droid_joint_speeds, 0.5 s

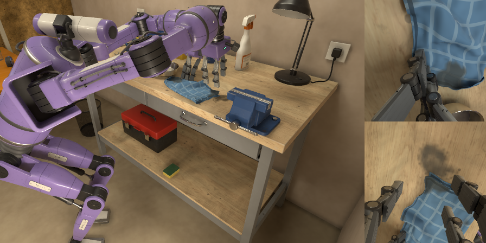R joints 147 48 -86 70 -71 86 100, 718 33 991, 14 14 -98, -70 -68 -20, 70. L joints 130 80 -79 89 120 -97 -3, 608 207 917, -23 -22 -95, -65 -69 31, 0. Torso joints 235. Camera 517 -917 1397, 5 83 -55, 100 -6 0

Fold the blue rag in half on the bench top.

[-0.01, -0.04, 0.01, -0.03, -0.01, 0.08, -0.32, 0.54, 0.00, 0.00, 0.00, 0.00, 0.00, 0.00, 0.00, 1.00, 0.000]
